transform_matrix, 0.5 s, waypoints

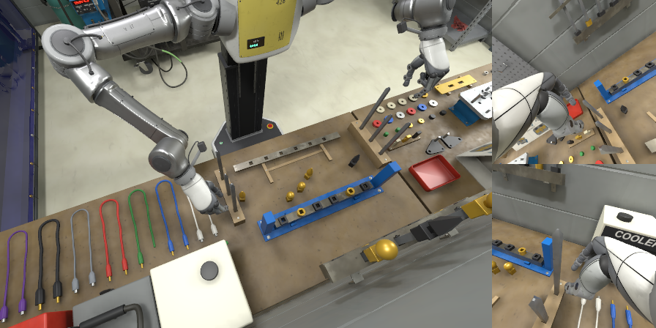R 607 -361 992, 0 42 -91, 100 0 0, 16, tips 15 28 134, 17 74 136, 7 46 80, -11 43 71. L 540 330 1147, 0 0 -100, -100 0 0, 22, tips 14 -24 134, 16 -77 135, 7 -47 80, -11 -44 71. Base. Camera 879 -390 1727, -44 18 -88, 38 92 0
right matrix: 0.000 1.000 -0.004 0.607 0.906 0.002 0.422 -0.361 0.422 -0.003 -0.906 0.992; gripper: 0.016; thumb: 0.015 0.028 0.134; index: 0.017 0.074 0.136; middle: 0.007 0.046 0.080; ring: -0.011 0.043 0.071
left matrix: -0.003 -1.000 0.001 0.540 -1.000 0.003 -0.002 0.330 0.002 -0.001 -1.000 1.147; gripper: 0.022; thumb: 0.014 -0.024 0.134; index: 0.016 -0.077 0.135; middle: 0.007 -0.047 0.080; ring: -0.011 -0.044 0.071
base: 0.000 0.000 0.000

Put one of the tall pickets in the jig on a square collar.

right matrix: -0.001 1.000 -0.001 0.607 0.910 0.001 0.416 -0.344 0.416 0.000 -0.910 0.985; gripper: 0.014; thumb: 0.015 0.030 0.134; index: 0.016 0.070 0.136; middle: 0.006 0.047 0.081; ring: -0.011 0.043 0.072
left matrix: -0.002 -1.000 0.000 0.540 -1.000 0.002 0.005 0.330 -0.005 0.000 -1.000 1.147; gripper: 0.021; thumb: 0.015 -0.024 0.134; ring: -0.011 -0.043 0.070
